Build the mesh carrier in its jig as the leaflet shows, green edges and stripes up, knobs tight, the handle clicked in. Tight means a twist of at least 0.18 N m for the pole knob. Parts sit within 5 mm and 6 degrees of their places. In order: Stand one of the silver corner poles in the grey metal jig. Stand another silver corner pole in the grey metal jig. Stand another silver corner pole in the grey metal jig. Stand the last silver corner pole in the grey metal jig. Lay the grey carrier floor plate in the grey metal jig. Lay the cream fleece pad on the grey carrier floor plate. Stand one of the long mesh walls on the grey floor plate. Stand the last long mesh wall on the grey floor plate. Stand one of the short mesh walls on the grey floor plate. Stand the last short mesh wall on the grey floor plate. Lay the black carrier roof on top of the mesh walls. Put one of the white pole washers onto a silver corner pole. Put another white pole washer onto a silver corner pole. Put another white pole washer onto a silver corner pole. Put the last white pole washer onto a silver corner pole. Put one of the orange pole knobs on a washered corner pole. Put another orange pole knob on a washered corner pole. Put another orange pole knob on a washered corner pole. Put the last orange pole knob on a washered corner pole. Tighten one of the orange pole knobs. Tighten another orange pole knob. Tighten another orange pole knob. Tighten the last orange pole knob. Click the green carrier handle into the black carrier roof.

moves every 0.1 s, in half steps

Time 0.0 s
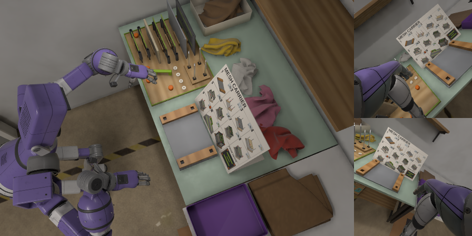C569 R441792294500600500598500519096t515488623i521606624m504606625r487607622e414789230 L444801405500600500402500481096t515512623i521394624m504394625r487393622e384807437

hold
R500498500 L500496500
R500490500e498490501 L500490500e499490498
R498478501e496478500 L500480500e497480497
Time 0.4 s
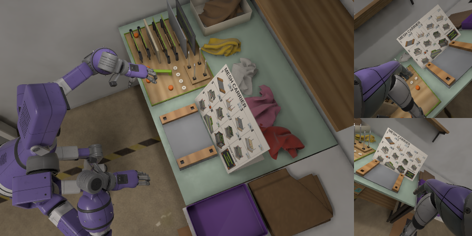C569 R441790294500600500598500519096t515488623i521606624m504606625r487607622e414789230 L444799405500600500402500481096t515512623i521394624m504394625r487393622e384806437

R498470501e493470499 L498470501e497472497
R500464500e493464499 L498462501e497466497
R499456498e494458501 L500454500e498458494
R500448500e496452502 L499448498e501452493
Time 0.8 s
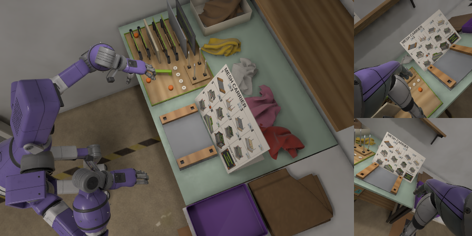C569 R440781294500600500598500519096t515488623i521606624m504606625r487607622e413780230 L444790406500600500402500481096t515512623i521394624m504394625r487393622e383798436

R500444500e497450503 L499446498e503452492
R500452500e496454502 L500452500e500456496
R500460500499500498500e496460500 L501458502501500497500e497460497
R500458500e496460500 L500460500e497462497
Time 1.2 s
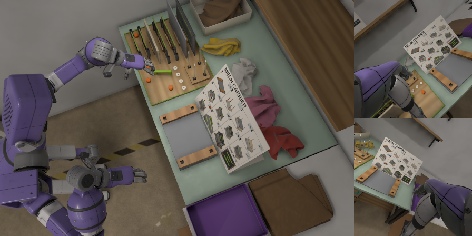C569 R440771294501600500598499519096t515488623i521606624m504606625r487607622e412770231 L444779406501600500402501481096t515512623i521394624m504394625r487393622e383788435

R500458500e496460500 L500460500e498460496
R500462500e495464498 L500464500e498462496
R500464500e495464498 L500462500e498462496
R500462500e495462498 L500460500e498462496
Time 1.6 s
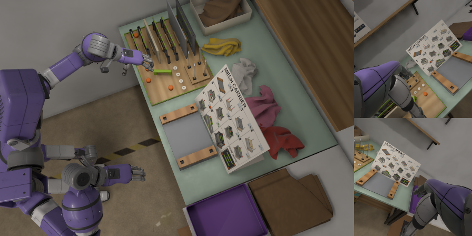C569 R440762294501600500598499519096t515488623i521606624m504606625r487607622e411762231 L444771406501600500402501481096t515512623i521394624m504394625r487393622e383780434

R500462500e495462498 L500460500e498462496
R500460500502500499500e494462501 L500460500e498462496
R500464500e493464499 L500466500e496464495
R500462500e493460499 L500462500e494460496
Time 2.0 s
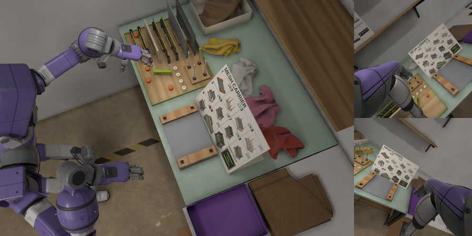C569 R440754294501600500598499519096t515488623i521606624m504606625r487607622e410753230 L444763406501600500402501481096t515512623i521394624m504394625r487393622e382771433

R500458500e493456499 L500456500e494456496
R498456501e491454499 L500456500e494456496
R498454501e490452498 L500456500e494454496
R499454498e488452498 L500454500e492454497
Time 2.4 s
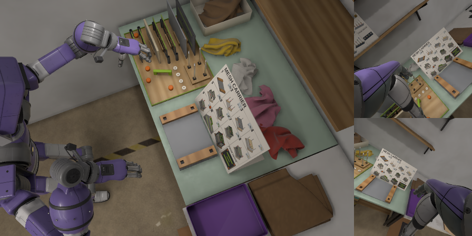C569 R440744294501600500598499519096t515488623i521606624m504606625r487607622e408743230 L444753406501600500402501481096t515512623i521394624m504394625r487393622e381762432

R499460498e488456497 L499458498e489456496
R500460500e485454496 L499460498e487456495
R500456500e483450496 L500458500e486454493
R500456500e481448497 L500456500e486452493
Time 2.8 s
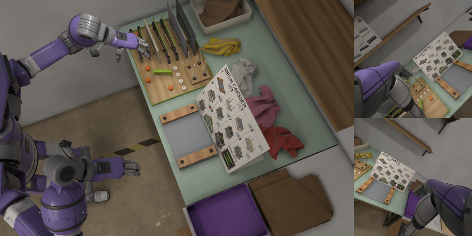C569 R440734294501600500598499519096t515488623i521606624m504606625r487607622e405733230 L444743405501600500402501481096t515512623i521394624m504394625r487393622e379751431

R500462500e481452497 L500462500e483456492
R502474499e478460494 L500474500e481462491
R503482501e479466496 L503482501e481470491
R503494501e488482498 L503496501499500503500e491486493
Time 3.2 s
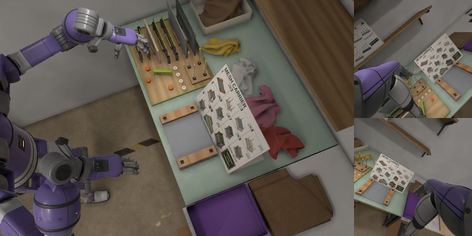C569 R440729294501600500598499519096t515488623i521606624m504606625r487607622e401724229 L444738405501600500402501481096t515512623i521394624m504394625r487393622e375743429

R503502501499500503500e498496501 L503504501e498500496
hold
hold
L497494499
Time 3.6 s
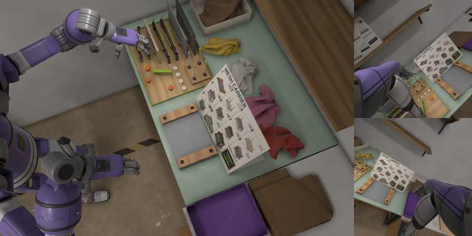C569 R441730294499600500598501519096t515488623i521606624m504606625r487607622e400723229 L444739406500600500402500481096t515512623i521394624m504394625r487393622e375743428

hold
B501500500
B509502498
B521504494
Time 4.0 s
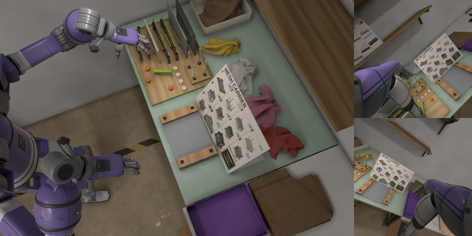C569 R442729294500600500598500519096t515488623i521606624m504606625r487607622e401723229 L446738405501600500402501482096t515512623i521394624m504394625r487393622e376743429

B534507490
B545509488
R507502501500500500500 B554510486
B559511484
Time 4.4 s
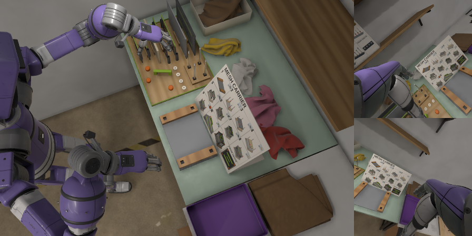C569 R461730298500600500599500515096t515488623i521606624m504606625r487607622e415723233 L469739409500600500401500486096t515512623i521394624m504394625r487393622e397743434

B561512483
B560511484
B554510486
R497498499 B547509487
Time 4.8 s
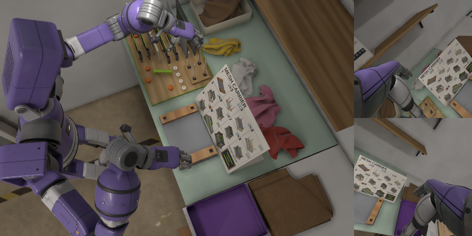C569 R484730301500600500599500510096t515488623i521606624m504606625r487607622e435723238 L498739411500600500400500490096t515512623i521394624m504394625r487393622e427743439

B538508489
B525505493
B512502497
hold
